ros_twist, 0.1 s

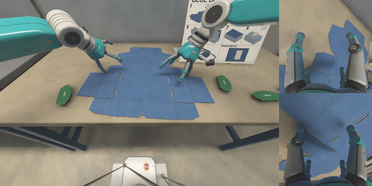R 519 -167 836, 0 34 -94, -3 94 34, 126, tips 0 -74 123, 73 0 123, 0 73 123, -73 0 123. L 596 162 859, 63 -22 -74, 70 -24 67, 126, tips 0 72 123, 73 0 123, 0 -72 123, -73 0 124. Base. Head 0 50. Camera 153 0 1107, 64 0 -77, 0 -100 0

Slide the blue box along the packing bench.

right_twist: {linear: {x: -0.045, y: -0.005, z: 0.000}, angular: {x: -0.04, y: -0.03, z: 0.04}}
right_gripper: {position: 0.126}
right_thumb: {thumb_x: 0.000, thumb_y: 0.000, thumb_z: 0.000}
right_index: {index_x: 0.000, index_y: 0.000, index_z: 0.000}
right_middle: {middle_x: 0.000, middle_y: 0.000, middle_z: 0.000}
right_ring: {ring_x: 0.000, ring_y: 0.000, ring_z: 0.000}
left_twist: {linear: {x: -0.066, y: 0.004, z: 0.001}, angular: {x: 0.01, y: -0.01, z: 0.05}}
left_gripper: {position: 0.126}
left_thumb: {thumb_x: 0.000, thumb_y: 0.000, thumb_z: 0.000}
left_index: {index_x: 0.000, index_y: 0.000, index_z: 0.000}
left_middle: {middle_x: 0.000, middle_y: 0.000, middle_z: 0.000}
left_ring: {ring_x: 0.000, ring_y: 0.000, ring_z: 0.000}
cmd_vel: {linear: {x: 0.000, y: 0.000}, angular: {z: 0.00}}
head: {pan: 0.00, tilt: 0.00}
